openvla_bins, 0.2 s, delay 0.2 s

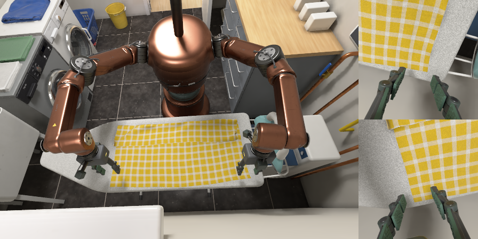R -313 229 781, 8 61 79, 100 -9 -4, 58. L 292 216 736, 8 63 78, 100 -6 -6, 59. Camera 1730, -7 -45 -89

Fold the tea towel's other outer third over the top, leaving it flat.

129 129 127 128 128 128 107 128 128 128 128 128 128 108
